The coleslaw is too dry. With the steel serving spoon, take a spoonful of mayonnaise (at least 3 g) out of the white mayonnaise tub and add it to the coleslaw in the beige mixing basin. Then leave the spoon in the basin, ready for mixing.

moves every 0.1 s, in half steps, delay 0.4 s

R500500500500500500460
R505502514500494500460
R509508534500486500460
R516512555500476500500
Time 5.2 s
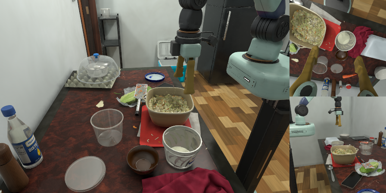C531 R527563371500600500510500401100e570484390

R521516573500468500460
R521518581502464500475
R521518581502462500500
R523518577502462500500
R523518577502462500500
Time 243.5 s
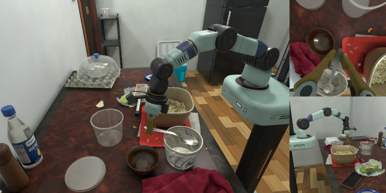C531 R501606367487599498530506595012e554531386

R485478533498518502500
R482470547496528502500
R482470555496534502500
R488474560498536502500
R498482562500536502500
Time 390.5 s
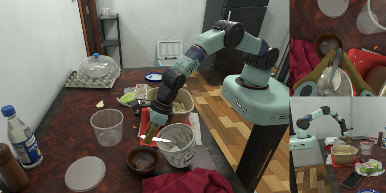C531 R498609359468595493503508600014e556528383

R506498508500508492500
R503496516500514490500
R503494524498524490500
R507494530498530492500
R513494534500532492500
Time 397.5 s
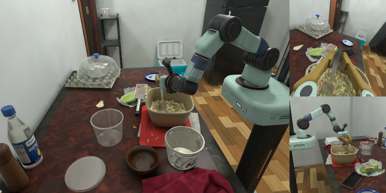C531 R513584430468528590595504532014e557524387

hold
hold
hold
hold
hold
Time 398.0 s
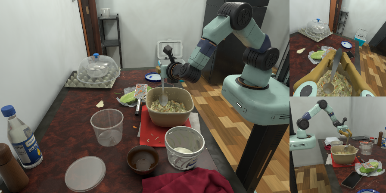C531 R514574430468531590595504532014e562516389

hold
hold
hold
hold
hold
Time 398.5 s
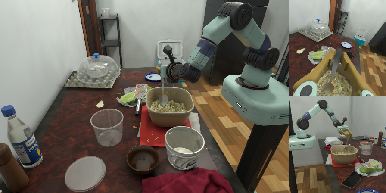C531 R514574430468531590595504532014e562516389

hold
R504506512492504498500
R511514526482510497500
R518522539476514497500
R522530545470514495500
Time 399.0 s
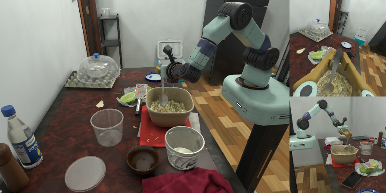C531 R514574430468531590595504532014e562516389

R524536545468516495500
R526540543468516495500
R526546541468516495500
R524554539466514495500
R519572535466512497500
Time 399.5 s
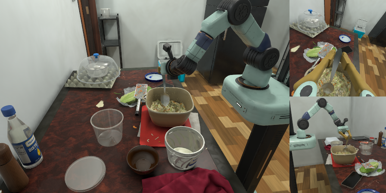C531 R517578438477546586597507523014e563513395

R515582529470512497500
R507560516480508499500
R502530506
R500512500
R500508500
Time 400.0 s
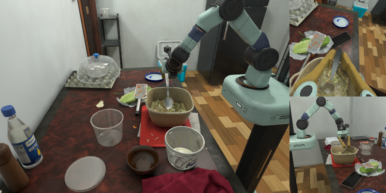C531 R523593449490571570599507507014e563513406

hold
hold
hold
hold
hold
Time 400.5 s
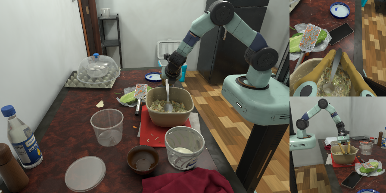C531 R524602451493577564600507503014e559516410

R500500500500500500514
hold
hold
hold
hold
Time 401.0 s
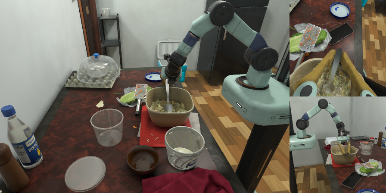C531 R524602451493577564600507503014e559517410

hold
hold
hold
hold
hold
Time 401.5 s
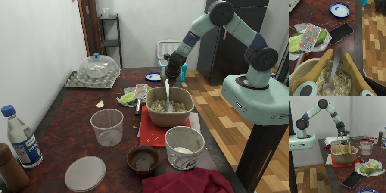C531 R524602451493577564600507503028e559517410

hold
hold
hold
hold
hold
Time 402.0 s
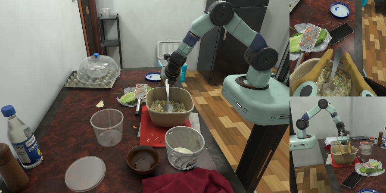C531 R524602451493577564600507503028e559517410

R500504504498502496500
R500508506496504490500
R500510508496506488500
R502510506496506490500
hold
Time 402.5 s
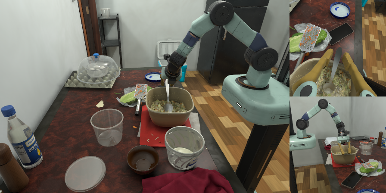C531 R524602451493577564600507503028e559517410

hold
R500500500500500498500
hold
R498500502500500500500
hold
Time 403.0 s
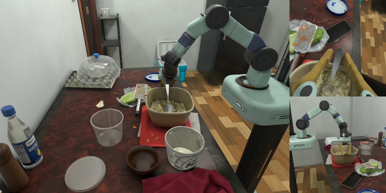C531 R524604452501579561600500498028e557520411

R500500500500500500472
hold
hold
hold
hold
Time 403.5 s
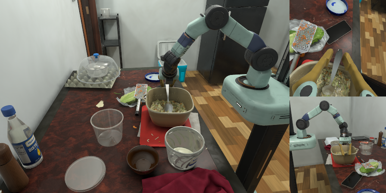C531 R524604452502579561600499498028e557520411

hold
hold
hold
hold
hold
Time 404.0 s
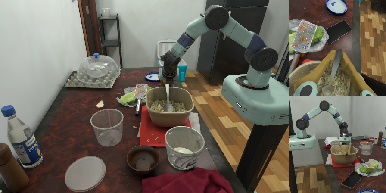C531 R524605452502579561600499498009e557520411

hold
hold
hold
hold
R500472498508498502500
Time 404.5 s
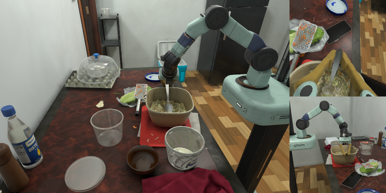C531 R524605452502579561600499498009e557520411

R498444492518496501500
R493422476524490501500
R484410459526482503500
R482408447526476503500
R486412441526474503500
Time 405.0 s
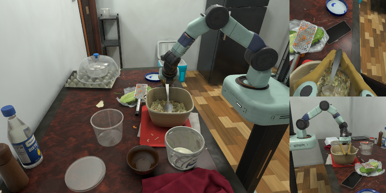C531 R524602452501578563600499499009e558519411

R491418434524472505500
R499424426520472505500
R503436416516470503500
R503450410512468504500
R496466402510468504500
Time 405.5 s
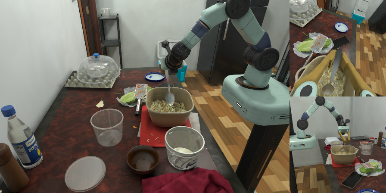C531 R521580441486562577599501517009e567509400

R490478396506466502500
R486488394504466500500
R484494393502466500500
R482498391500466500500
R480502393500464500500
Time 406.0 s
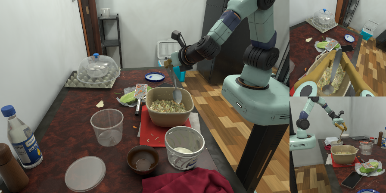C531 R520564418461549578590501544009e578504392

R478508393498462500500
R478516397498462498500
R474532409498462496500
R471548427496460494500
R466568449494460490500
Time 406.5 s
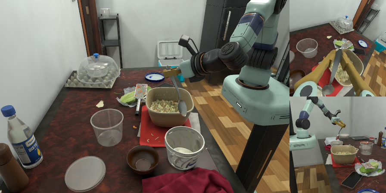C531 R515563386437547562570500572009e581507381

R467582467494462488500
R467592475493462486500
R471594477493464484500
R477578483495470486500
R485556487496478490500
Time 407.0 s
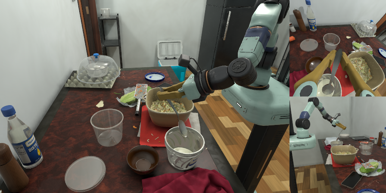C531 R508573368423551539545499589009e578511376

R494530494496488494500
R500512498
R502502500500498500500
hold
hold
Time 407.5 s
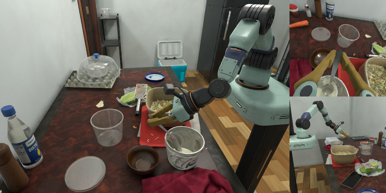C531 R501593362422560515519500598009e570517375

hold
hold
hold
hold
hold
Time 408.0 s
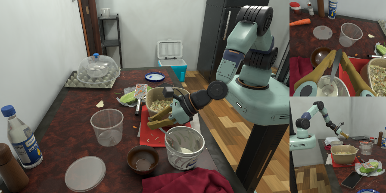C531 R501595362422561513516500599009e569518375

hold
hold
hold
hold
R506510490500488502500
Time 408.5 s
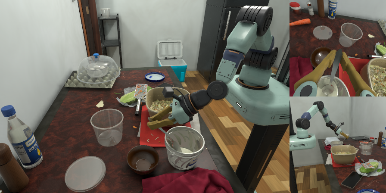C531 R501595362422561513516500599009e569518375

R511520480500478506500
R515522481500482506500
R512520492
R496518500500500490500
R482516505499500480500
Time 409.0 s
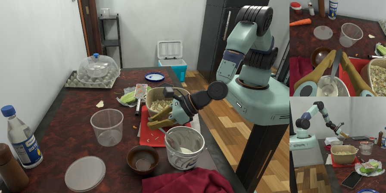C531 R501595361421560510513500599009e569518375

R472516505499500474500
R470518505499500470500
R472520501497500468500
R476522499497500470500
R490518496497498476500
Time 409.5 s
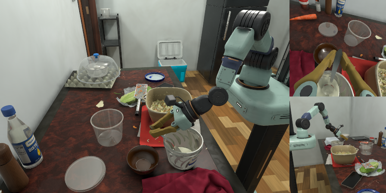C531 R502601359423564505506500600009e567520375

R508516498497498480500
R518514499499500482500
R520512499499500484500
R520512499499500484500
R518512501499500484500
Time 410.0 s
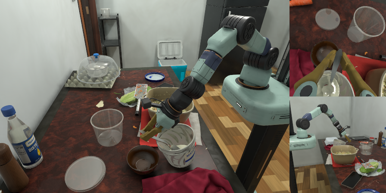C531 R496606360442582503506501600009e561524379

R504506502499500484500
R492502502499500482500
R488502500499500478500
R490504498497500478500
R494500498497498484500
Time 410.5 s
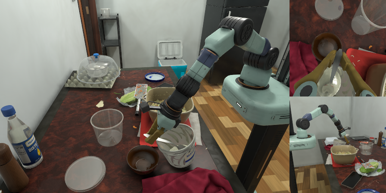C531 R500610359455589502506501600009e560525379

R500496500500498492500
R506494500500500496500
R510494500
R512494500500500496500
R512496502500502496500
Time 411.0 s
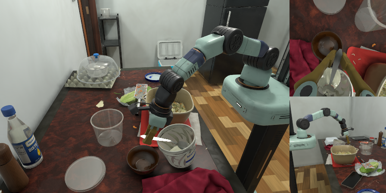C531 R498610359471596501506501600009e556532381

R504496506500506494500
R501498514500512490500
R501496522500520490500
R507494526498526492500
R511492530498530492500
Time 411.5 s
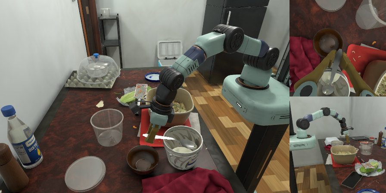C531 R501608359475597500507501600009e556530381

R513492528500528492500
R509496518500518494500
hold
hold
hold
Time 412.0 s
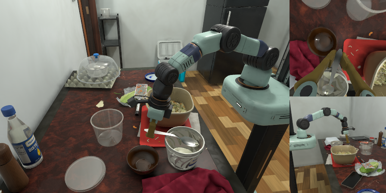C531 R502607365482598503526502597009e555530383

hold
hold
hold
hold
hold
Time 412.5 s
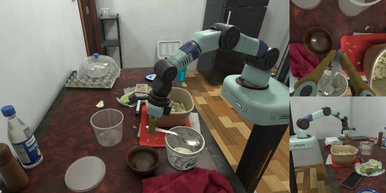C531 R503607367485599504534501594009e555530384

hold
R493494514498508496500
R483490529498516492500
R480486543496524488500
R482482551496530488500
